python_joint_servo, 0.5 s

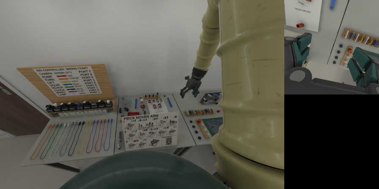R joints 139 0 -25 114 31 -32 -47, 641 -431 302, -1 0 -100, 2 -100 0, 94. Torso joints 784. Base. Head -5 45. Camera 131 -8 855, 70 -6 -71, -9 -100 0
arm.servo_j([2.429, 0.000, -0.438, 1.984, 0.533, -0.566, -0.823])
arm.gripper.move(0.094)
torso.move(0.784)
base.move(0.000, 0.000, 0.000)
head.move(-0.089, 0.786)

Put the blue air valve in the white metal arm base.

arm.servo_j([2.323, -0.075, -0.325, 1.927, 0.610, -0.515, -0.749])
arm.gripper.move(0.087)
torso.move(0.782)
